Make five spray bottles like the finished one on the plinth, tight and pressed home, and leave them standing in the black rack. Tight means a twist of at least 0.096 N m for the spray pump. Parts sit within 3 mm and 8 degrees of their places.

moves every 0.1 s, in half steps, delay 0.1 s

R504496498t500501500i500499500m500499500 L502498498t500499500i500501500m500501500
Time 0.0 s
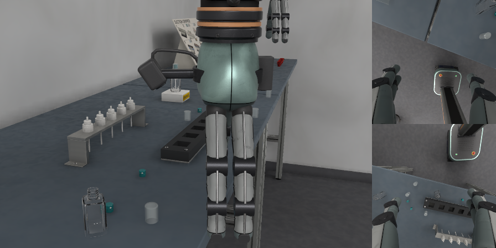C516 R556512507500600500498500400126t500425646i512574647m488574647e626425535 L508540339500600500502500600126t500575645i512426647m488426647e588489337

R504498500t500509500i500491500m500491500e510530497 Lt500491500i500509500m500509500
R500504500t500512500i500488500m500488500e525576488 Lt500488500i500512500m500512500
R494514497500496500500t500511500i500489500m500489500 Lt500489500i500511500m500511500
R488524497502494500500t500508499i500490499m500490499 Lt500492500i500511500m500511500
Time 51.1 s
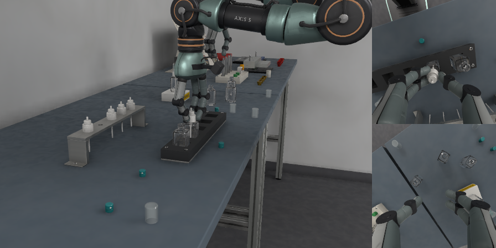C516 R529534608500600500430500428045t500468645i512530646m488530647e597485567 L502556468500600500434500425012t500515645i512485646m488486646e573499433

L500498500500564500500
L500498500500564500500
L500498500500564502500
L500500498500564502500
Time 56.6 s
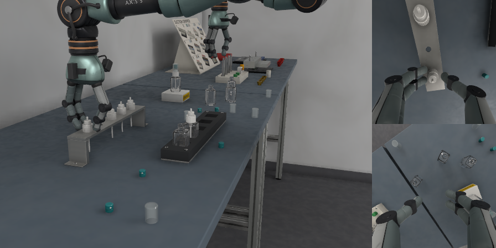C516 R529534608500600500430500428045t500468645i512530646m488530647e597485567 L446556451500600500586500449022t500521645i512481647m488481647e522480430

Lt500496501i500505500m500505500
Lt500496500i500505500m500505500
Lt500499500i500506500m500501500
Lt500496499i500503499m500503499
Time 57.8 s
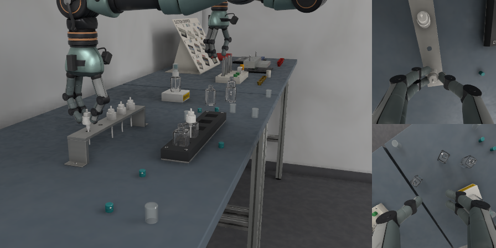C516 R529534608500600500430500428045t500468645i512530646m488530647e597485567 L446550451500600500586500449013t500516645i512486646m488485646e522480429

L514434499502482500500
L534448501500448500500
L556466503500414500500
L568480502500398498500
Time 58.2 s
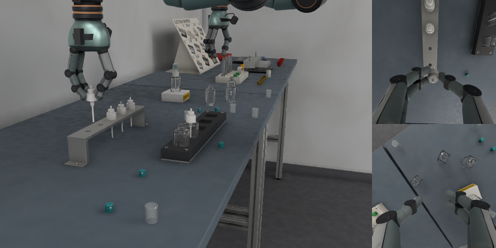C516 R529534608500600500430500428045t500468645i512530646m488530647e597485567 L451538451499600500596501473013t500516645i512486646m488485646e526483425

L568486502500394498500
L566490502500392498500
L566492504500394498500
L566494504502392498500
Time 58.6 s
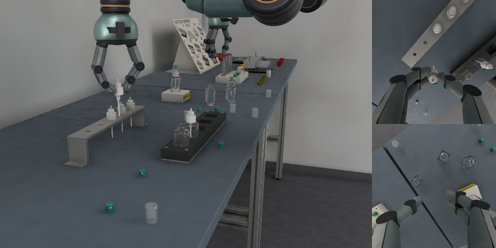C516 R529534608500600500430500428045t500468645i512530646m488530647e597485567 L465535452499600500588500547013t500516645i512486646m488485646e536489420

L568494504502392500500
L568496502500394500500
L566498504500394498500
L564500504500394498500
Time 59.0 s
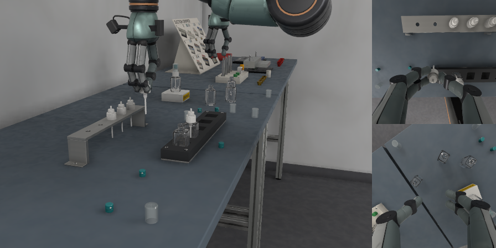C516 R529534608500600500430500428045t500468645i512530646m488530647e597485567 L479535453499600500529500596013t500516645i512486646m488485646e547494416

L564502504500396498500
L562506502500402498500
L556510501500410500500
L542512502500434500500
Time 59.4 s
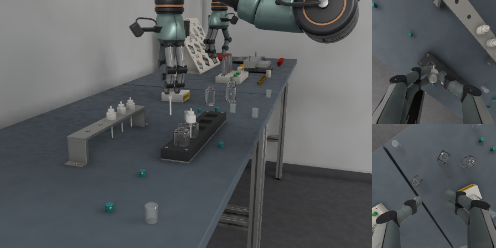C516 R529534608500600500430500428045t500468645i512530646m488530647e597485567 L492536454500600500457500590013t500516645i512486646m488485646e558497415

L526512500500462500500
L512508499500482498500
hold
hold
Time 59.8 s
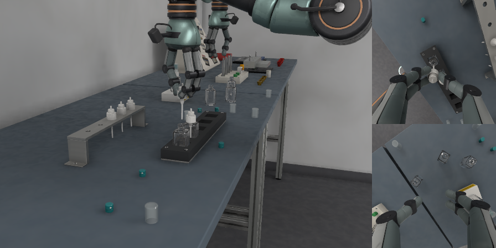C516 R529534608500600500430500428045t500468645i512530646m488530647e597485567 L497538454500600500435500576013t500516645i512486646m488485646e564498415

L500498498500500500500
L502498498
L502502498
L502506496
L502510498
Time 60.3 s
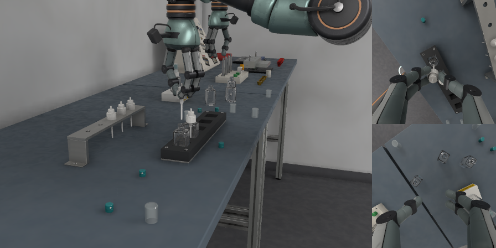C516 R529534608500600500430500428045t500468645i512530646m488530647e597485567 L496538454500600500435500576013t500516645i512486646m488485646e564498415

L502510498
L502510498500500502500
L502510498
L502510500
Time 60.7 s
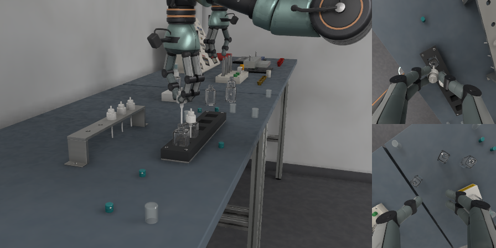C516 R529534608500600500430500428045t500468645i512530646m488530647e597485567 L496541454500600500435500576013t500516645i512486646m488485646e565498415

L502510500
L502510498
L502510498
L500510498
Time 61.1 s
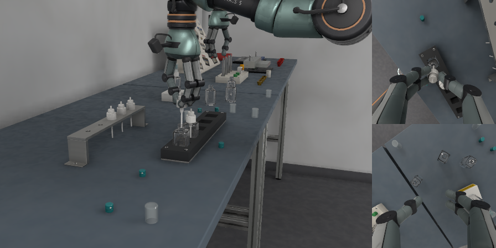C516 R529534608500600500430500428045t500468645i512530646m488530647e597485567 L497543454500600500435500576013t500516645i512486646m488485646e566498416

L500510500
L502510500
L502510498
L502510498
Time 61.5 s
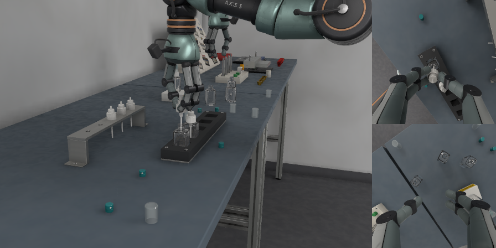C516 R529534608500600500430500428045t500468645i512530646m488530647e597485567 L496546454499600500435500576013t500516645i512486646m488485646e566498416

L502508500
L502510500
L502510498
L502510498
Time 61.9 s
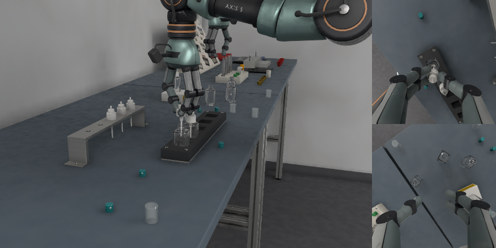C516 R529534608500600500430500428045t500468645i512530646m488530647e597485567 L496548454499600500435500576013t500516645i512486646m488485646e567498416

L502510500
L502510500
L500510500
L500510498
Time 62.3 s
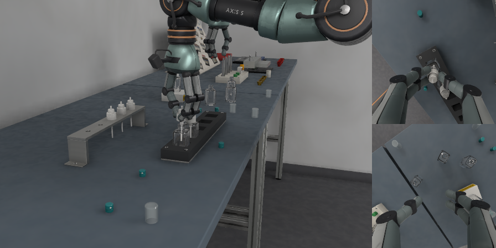C516 R529534608500600500430500428045t500468645i512530646m488530647e597485567 L496551454500600500435500576013t500516645i512486646m488485646e567498417

L500510498
L502510498
L502508500
hold
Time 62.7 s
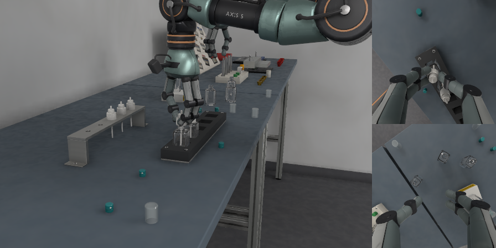C516 R529534608500600500430500428045t500468645i512530646m488530647e597485567 L496553454499600500435500576013t500516645i512486646m488485646e567498417

hold
L502500498500532500500t500486494i500512495m500512495
L502500498500568500500t500483493i500514494m500514494
L502500498500596500500
